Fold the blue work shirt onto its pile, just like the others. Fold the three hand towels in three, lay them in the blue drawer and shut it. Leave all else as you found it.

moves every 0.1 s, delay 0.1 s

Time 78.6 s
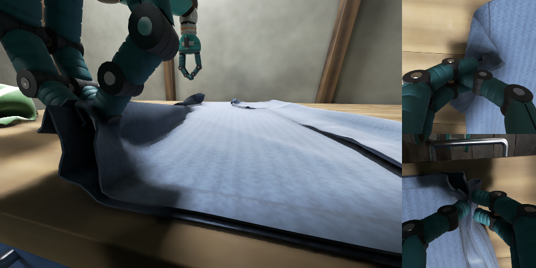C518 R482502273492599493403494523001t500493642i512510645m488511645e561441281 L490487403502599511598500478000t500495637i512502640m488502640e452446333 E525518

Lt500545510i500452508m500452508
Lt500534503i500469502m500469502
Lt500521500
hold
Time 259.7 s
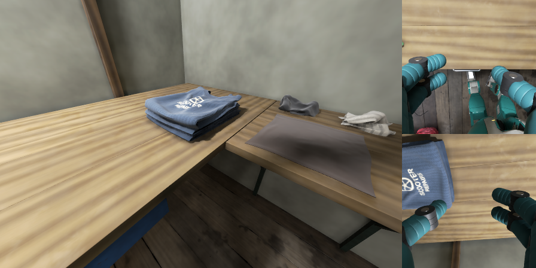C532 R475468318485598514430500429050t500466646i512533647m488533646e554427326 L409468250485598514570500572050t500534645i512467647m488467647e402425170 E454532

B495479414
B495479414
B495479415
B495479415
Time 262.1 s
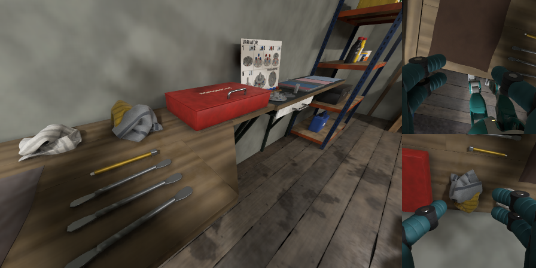C532 R475468318485598514430500429050t500466646i512533647m488533646e554427326 L409468250485598514570500572050t500534645i512467647m488467647e402425170 E454532

B499492468
B499493472
B499494477
B499495481
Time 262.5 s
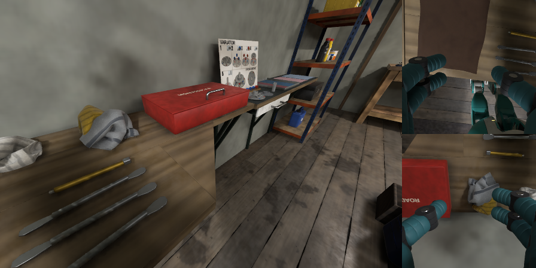C532 R475468318485598515430500429050t500466646i512533647m488533646e554427326 L409468250485598514570500572050t500534645i512467647m488467647e402425170 E454532

B499497484
B499498488
B500498493
hold
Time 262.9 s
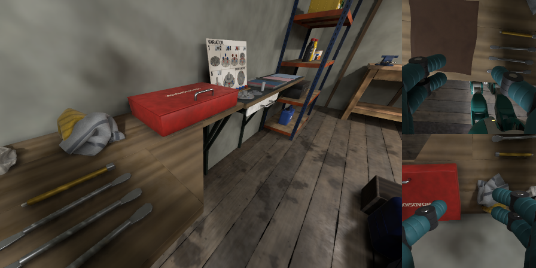C532 R475468318485598515430500429050t500466646i512533647m488533646e554427326 L409468250485598514570500572050t500534645i512467647m488467647e402425170 E454532

hold
hold
hold
hold
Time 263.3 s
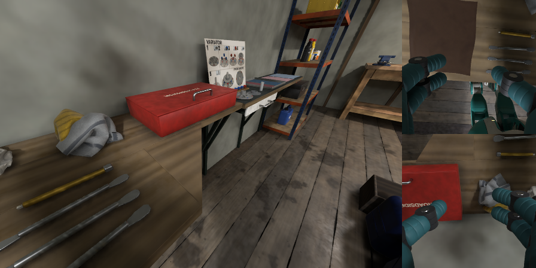C532 R475468318485598515430500429050t500466646i512533647m488533646e554427326 L409468250485598514570500572050t500534645i512467647m488467647e402425170 E454532

hold
R492510501499503500500
R483521501498507499500t500499500
R474533501497511498500
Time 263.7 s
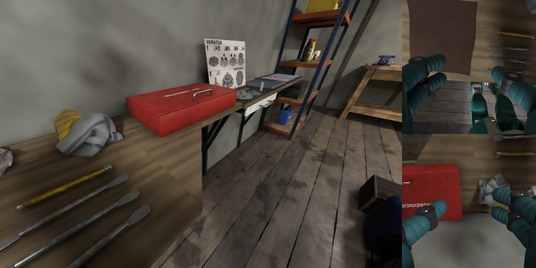C532 R474469318485598514429500430050t500466646i512533647m488533646e553428326 L409468250485598514570500572050t500534645i512467647m488467647e402425170 E454532

R468539501497514499500i500501500m500501500
R466542502497515499500
R467541503497515499500t500499500e465515498
R468542503496514499500i500501500m500501500e466517497
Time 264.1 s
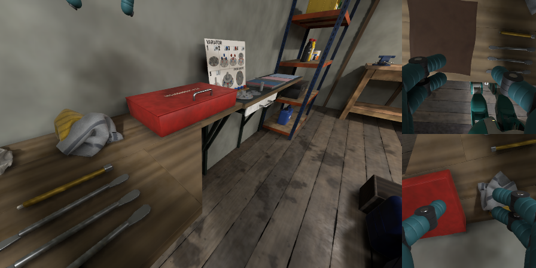C532 R461486318491599512416499445051t500465646i512534647m488534646e539434327 L409468250485598514570500572050t500534645i512467647m488467647e402425170 E454532

R468542503496514499500t500499500m500501500e466520496
R467543503497515499500t500499500e465523494
R466542503497515499500t500499500i500501500m500501500e464524491
R466542503497514499500t500499500e464527488
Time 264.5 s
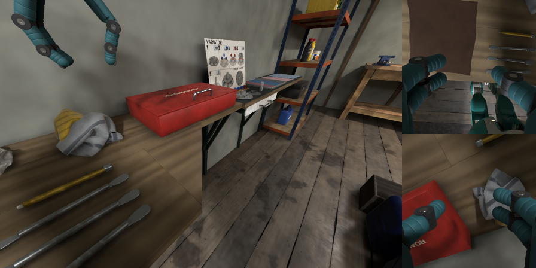C532 R447504320496600508406499465052t500465646i512534647m488534646e523443325 L409468250485598514570500572050t500534645i512467647m488467647e402425170 E454532

R466542503497514499500t500499500i500501500m500501500e464529484
R466542503497515499500i500501500m500501500e464530480
R468542503497514499500e465532477
R475534502497511500500e472527478
